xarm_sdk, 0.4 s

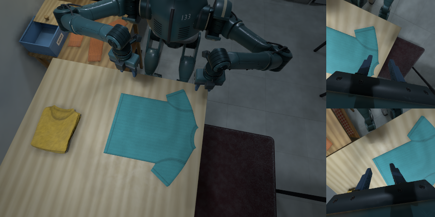R 407 -130 226, 0 0 -100, 18 98 0, 51. L 394 207 204, 0 0 -100, -19 98 0, 47. Base. Camera 771 86 884, -33 -4 -94, -23 97 4
right.set_servo_cartesian([407.2, -129.6, 226.2, -179.8, 0.0, 169.6])
right.set_gripper_position(395)
left.set_servo_cartesian([393.7, 207.5, 203.6, 179.8, 0.0, -168.8])
left.set_gripper_position(360)
base.move(0.0, 0.0, 0.0)

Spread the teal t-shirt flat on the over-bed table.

right.set_servo_cartesian([418.6, -144.9, 194.6, -179.9, 0.0, 153.9])
right.set_gripper_position(255)
left.set_servo_cartesian([384.0, 179.2, 179.2, 180.0, 0.1, -152.7])
left.set_gripper_position(310)
base.move(0.0, 0.1, 0.0)
